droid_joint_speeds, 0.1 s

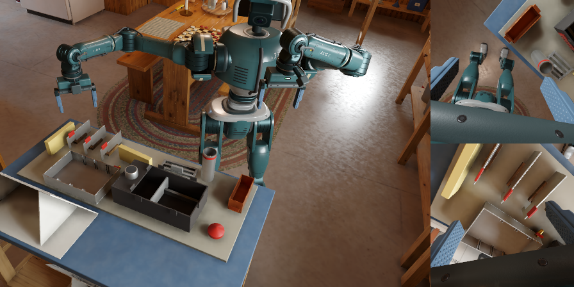R joints 93 123 -83 90 -91 98 -52, 142 -682 226, 3 -1 -100, -32 95 -2, 110. L joints 114 9 -78 79 112 -109 76, 417 -11 419, 0 0 -100, 0 -100 0, 110. Torso joints 476. Base. Camera 1257 -388 1000, -74 17 -65, 14 99 9

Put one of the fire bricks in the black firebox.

[0.28, 0.00, -0.34, -0.11, -0.16, -0.01, 0.23, 0.00, -0.01, 0.01, -0.01, 0.03, -0.01, 0.02, 0.02, 0.00, 0.011, 0.000, 0.000, 0.00]
